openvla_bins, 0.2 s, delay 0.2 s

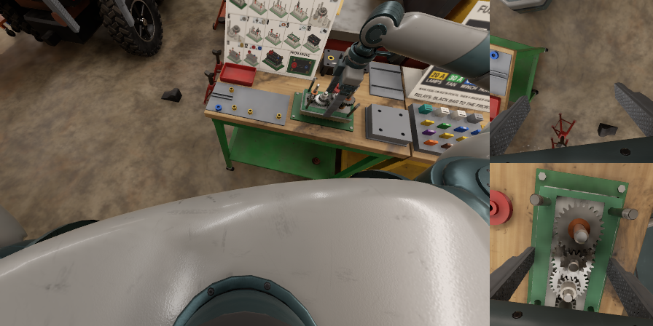R 324 -236 632, 0 36 93, -24 91 -35, 107. L -369 -364 420, 0 36 93, -98 16 -6, 128. Head -10 69. Camera 556, 0 -36 -93

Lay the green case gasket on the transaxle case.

127 128 128 128 128 128 240 128 128 128 128 128 128 255 128 128
